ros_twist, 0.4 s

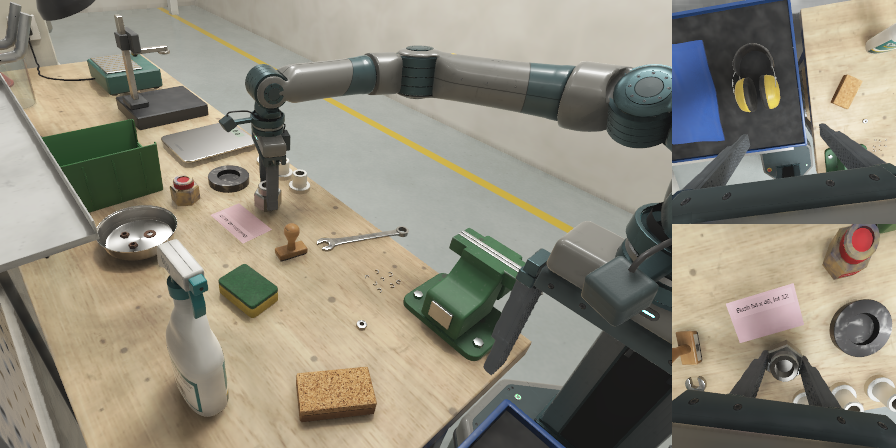R 485 -767 28, 0 0 -100, -35 -94 0, 55. L 632 -65 252, 0 0 -100, 0 -100 0, 128. Camera 937 -60 597, -55 -58 -61, -76 64 8

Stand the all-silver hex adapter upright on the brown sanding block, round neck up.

right_twist: {linear: {x: 0.129, y: 0.109, z: 0.068}, angular: {x: 0.01, y: -0.01, z: 0.00}}
right_gripper: {position: 0.045}
left_twist: {linear: {x: -0.001, y: 0.001, z: 0.001}, angular: {x: 0.00, y: 0.00, z: 0.00}}
left_gripper: {position: 0.128}
